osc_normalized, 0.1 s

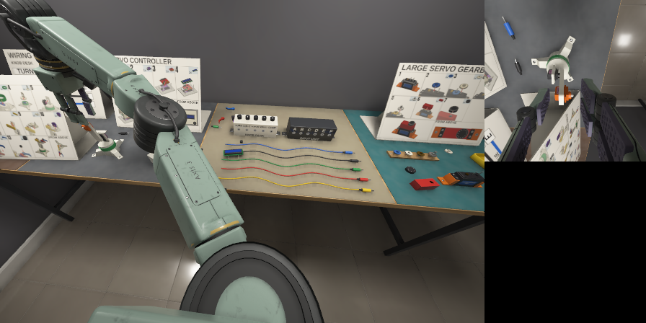R 647 567 189, -1 26 -97, -100 0 1, 39. Base. Camera 234 8 480, 66 7 -75, 10 -99 0

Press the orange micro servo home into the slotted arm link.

[0.000, 0.003, -0.007, 0.000, 0.000, 0.000, 0.34, 0.000, 0.000, 0.000]
